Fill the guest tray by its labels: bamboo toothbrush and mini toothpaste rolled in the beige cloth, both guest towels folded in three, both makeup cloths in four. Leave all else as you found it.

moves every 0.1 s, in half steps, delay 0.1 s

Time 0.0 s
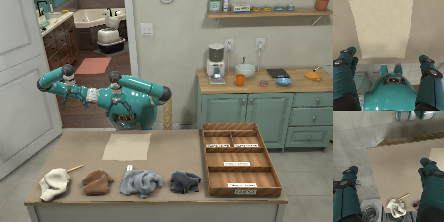C529 R346721668500600500600500491126t500425646i512574647m488574647e290699703 L422719631500600500400500509126t500575645i512426647m488426647e486695648

hold
R500498500 L500496500
R500490500e500490502 L500490502e500490502
R500480502e500480504 L500480502e500478506
R500470502e502470506 L500470502e500470508
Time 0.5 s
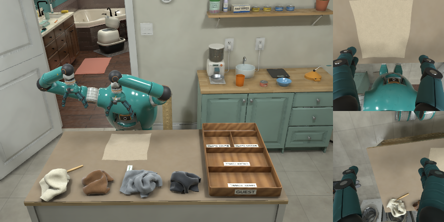C529 R346719669500600500600500491126t500425646i512574647m488574647e290697703 L422716631500600500400500509126t500575645i512426647m488426647e486693649

R500464502e502464504 L500462500e498464508
R500456500498500500500e502458504 L500456500498500500500e496458508
R500450500e504454504 L500450500e497454510
R500448500e506454504 L500450500e495454510
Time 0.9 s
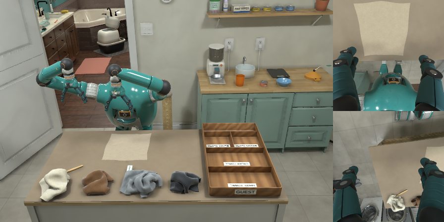C529 R346710669500600499600500491126t500425646i512574647m488574647e291690704 L422708631500600499400500509126t500575645i512426647m488426647e485686650

R500456500e504458504 L500456500e496458508
R500460500e502460504 L500460500e498460508
R500458500e502458504 L500458500e498458508
R500458500e502458504 L500456502e498458508
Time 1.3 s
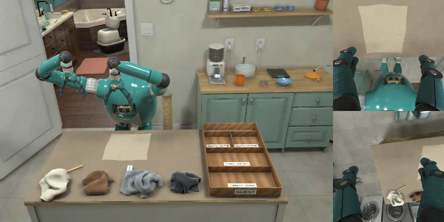C529 R346700669500600499600500491126t500425646i512574647m488574647e292681705 L422698631500600499400500509126t500575645i512426647m488426647e484676652

R500458500e502456506 L500456502e496458508
R500460502e502458506 L500460500e498458508
R500458502e502458504 L500458500e498458508
R500458500e502458504 L500458500e498458508
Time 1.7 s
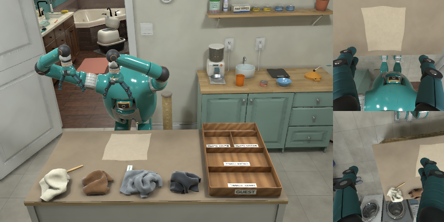C529 R346689669500600499600500491126t500425646i512574647m488574647e292669706 L422687631500600499400500509126t500575645i512426647m488426647e483665654

R500456500498500500500e502456506 L500456500e496456508
R500454502e502456506 L500454500498500500500e497456510
R500458502e502458504 L500456502e499456510
R500458502e502458504 L500458502e499458510
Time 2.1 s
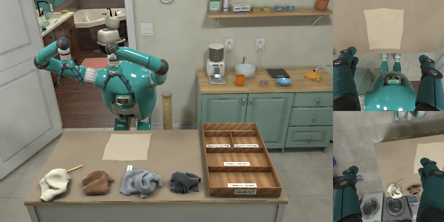C529 R346680669500600498600500491126t500425646i512574647m488574647e293659707 L422677632500600498400500509126t500575645i512426647m488426647e483655656

R500456500e502454506 L500458502e497456512
R500454500e504452508 L500454502e495454514
R500458502e504456508 L500456502e495456514
R500460502498500500500e503458510 L500458502498500500500e497456516
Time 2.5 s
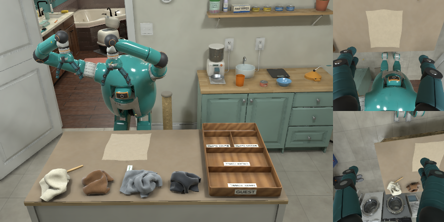C529 R346671670500600498600500491126t500425646i512574647m488574647e294652708 L422668632500600499400500509126t500575645i512426647m488426647e482647658

R500460502e505456510 L500458500e495456518
R500458502e507454512 L500458500e493454522
R500462500e507456514 L500462500e491456524
R500466498e509458514 L500468498e489460527
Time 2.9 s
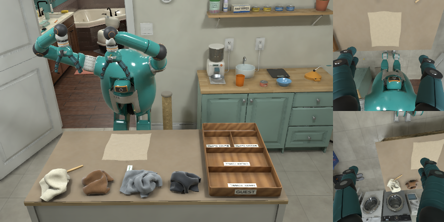C529 R346661670500600498600500491126t500425646i512574647m488574647e295640711 L422658632500600498400500509126t500575645i512426647m488426647e480635664

R500474496502500500500e511462515 L498476496502500500500e486464531
R500484494e511474511 L500488494e483476525
R500494492502500500500e508488504 L500498494502500500500e489492515
R500504494e504500496 L500508492502500500500
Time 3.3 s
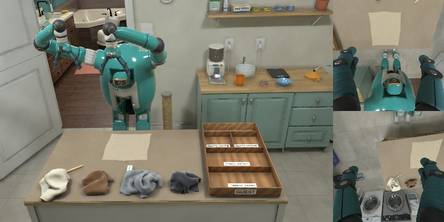C529 R346657669500600499600500491126t500425646i512574647m488574647e297634714 L422655631500600499400500510126t500575645i512426647m488426647e477630669

R500504496 L500506494502500500500
R500496500500500500500
R500492504
hold
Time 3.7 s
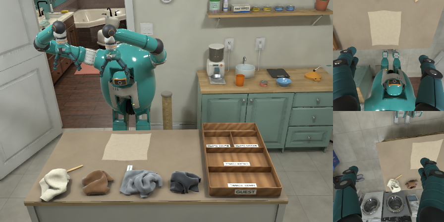C529 R346658668500600500600500491126t500425646i512574647m488574647e297635713 L422656630500600501400500510126t500575645i512426647m488426647e477631668

E501503
E507520
E515547
E522568
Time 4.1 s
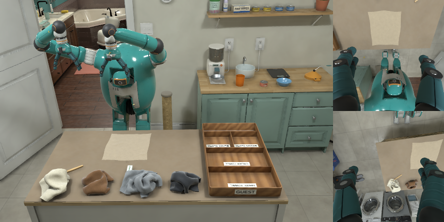C529 R346658668500600500600500491126t500425646i512574647m488574647e297634713 L422656630500600501400500510126t500575645i512426647m488426647e477630669

E522569
E516549
hold
hold
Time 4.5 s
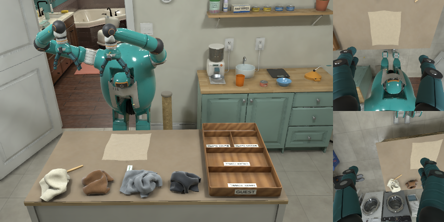C529 R346658668500600500600500491126t500425646i512574647m488574647e297634713 L422656631500600500400500510126t500575645i512426647m488426647e477630669

hold
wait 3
E501500
E516498
E545493
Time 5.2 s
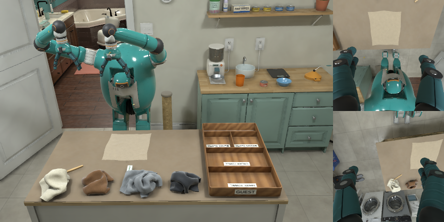C529 R346658668500600500600500491126t500425646i512574647m488574647e297634713 L422655631500600500400500510126t500575645i512426647m488426647e477630669

E579488
E604484
E612483
E600484
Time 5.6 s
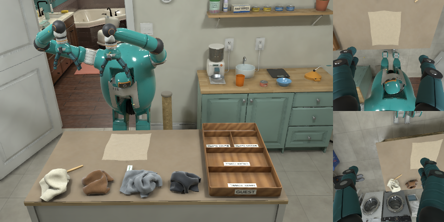C529 R346657668500600500600500491126t500425646i512574647m488574647e297634713 L422655631500600500400500510126t500575645i512426647m488426647e477630669

E571489
hold
hold
hold
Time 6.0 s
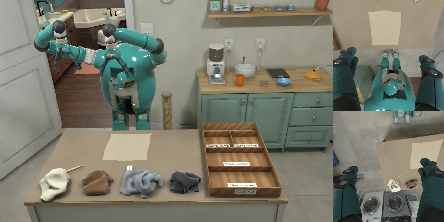C529 R346657668500600500600500491126t500425646i512574647m488574647e297634713 L422655631500600500400500510126t500575645i512426647m488426647e477630669

hold
hold
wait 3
B502500500
B504501501
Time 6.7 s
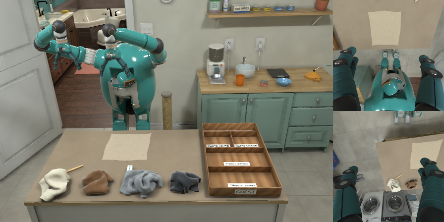C529 R346657668500600500600500491126t500425646i512574647m488574647e297634713 L422655631500600500400500510126t500575645i512426647m488426647e477630669

B506501502
B507501502
B508502502
B509502502
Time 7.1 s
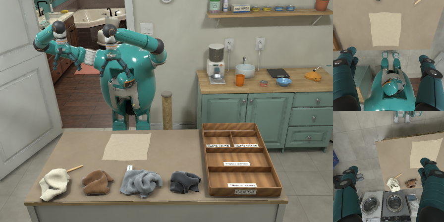C529 R347658665500600500600500491126t500425646i512574647m488574647e298634709 L423655627500600500400500509126t500575645i512426647m488426647e477630666

B510502503
B510502503
B509502502
B508501502
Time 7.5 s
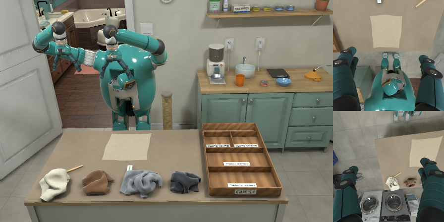C529 R348657660500600500600500492126t500425646i512574647m488574647e298634704 L424655623500600500400500508126t500575645i512426647m488426647e479630662

B507501502
B506501502
B505501501
hold
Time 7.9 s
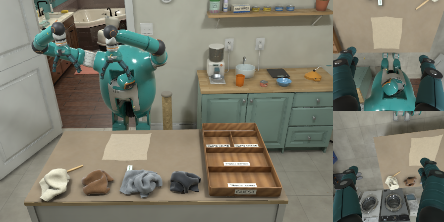C529 R348657657500600500600500493126t500425646i512574647m488574647e299634700 L425655620500600500400500508126t500575645i512426647m488426647e479630659

hold
hold
hold
hold
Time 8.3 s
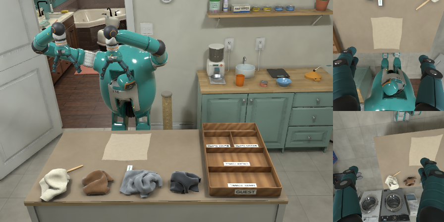C529 R348657657500600500600500492126t500425646i512574647m488574647e299634700 L425655620500600500400500508126t500575645i512426647m488426647e479630659

hold
hold
hold
hold
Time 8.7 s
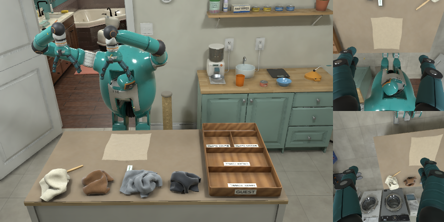C529 R348657657500600500600500493126t500425646i512574647m488574647e299634700 L425655620500600500400500508126t500575645i512426647m488426647e479630659

L500500500
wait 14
E490502
E465509
E432517
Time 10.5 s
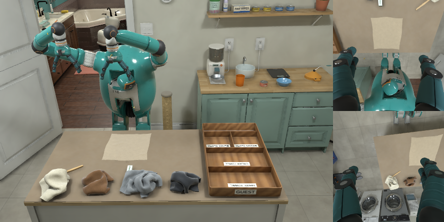C529 R348657657500600500600500493126t500425646i512574647m488574647e299634700 L425655620500600500400500508126t500575645i512426647m488426647e479630659

E401525
E380530
E376531
E390528
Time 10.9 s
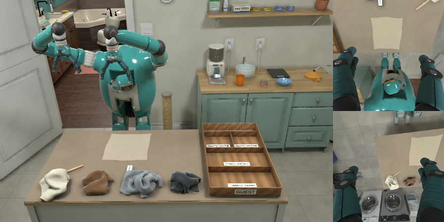C529 R348657657500600500600500493126t500425646i512574647m488574647e299634700 L425655620500600500400500508126t500575645i512426647m488426647e479630659

E419520
hold
hold
hold
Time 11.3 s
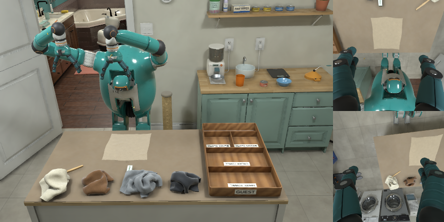C529 R348657657500600500600500493126t500425646i512574647m488574647e299634700 L425655620500600500400500508126t500575645i512426647m488426647e479630659

hold
hold
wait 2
R500504498 L500504498
R500516494502500500500e497514490 L500520494502500500500e503518484
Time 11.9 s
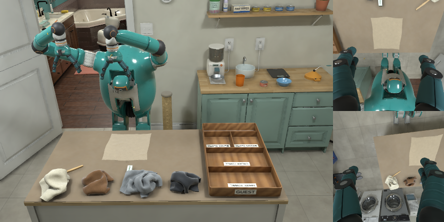C529 R348657657500600500600500492126t500425646i512574647m488574647e299634700 L425655620500600500400500508126t500575645i512426647m488426647e479630659

R499534492504500500500e492530479 L499538490504500500500e510538469
R499548490504500500500e488544475 L499552490504500500500e517550459
R500546496502500500500e487546481 L500548496502500500500e521546464
R500550504e487546489 L500550502e522548468
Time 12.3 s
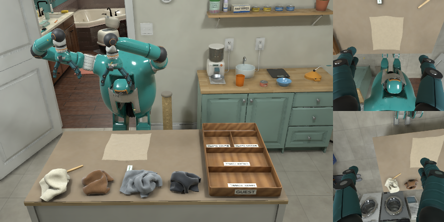C529 R348668654500600503600500493126t500425646i512574647m488574647e297643695 L425667618500600503400500508126t500575645i512426647m488426647e482640651

R500546506e489546493 L500542506e516546475
R500542504498500500500e492544495 L500538506e513544481
R500536502e494542494 L500536504498500500500e509540485
R500536502e496540496 L500536502e507538487
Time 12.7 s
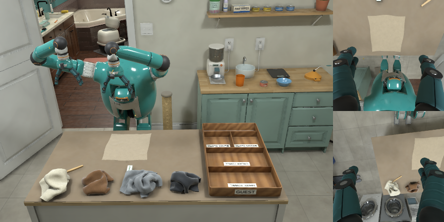C529 R348678655500600502600500492126t500425646i512574647m488574647e295653694 L425677619500600502400500508126t500575645i512426647m488426647e486651647

R500536504e496540496 L500534502e505538490
R500534504e496538498 L500534502e503536492
R500534502498500500500e498538498 L500534502e504536494
R500534502e498540498 L500532504498500500500e504538494
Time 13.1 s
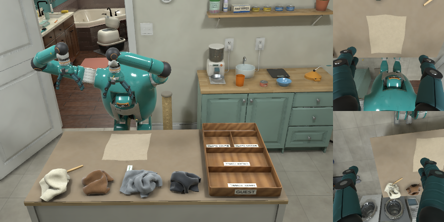C529 R348686656500600501600500493126t500425646i512574647m488574647e294662693 L425685619500600502400500508126t500575645i512426647m488426647e487659645

R500538502e498540498 L500534504e504540494
R500538502e498540498 L500536502e504538494
R500532502498500500500e498538498 L500532502e502534496
R500520502e502532496 L500520502498500500500e498528498
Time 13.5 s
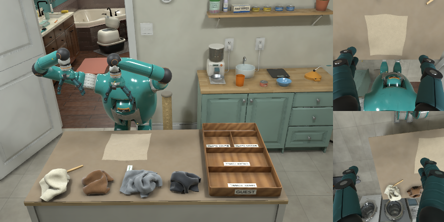C529 R348693656500600501600500492126t500425646i512574647m488574647e294668693 L425691620500600501400500508126t500575645i512426647m488426647e487665644

R500508504 L500508502
hold
hold
L500504500
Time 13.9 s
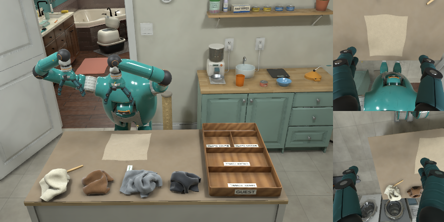C529 R349695657500600500600500492126t500425646i512574647m488574647e294672693 L425693620500600500400500508126t500575645i512426647m488426647e487669644

hold
R500502498t500502500i500499500m500499500 Lt500498500i500502500m500502500
R501508488500504500500t500503501i500497501m500497501 L503508492t500496501i500503501m500503501
R504514476500508500500t500501500i500499500m500499500 L509514483498500500500t500498500i500502500m500502500e510494505
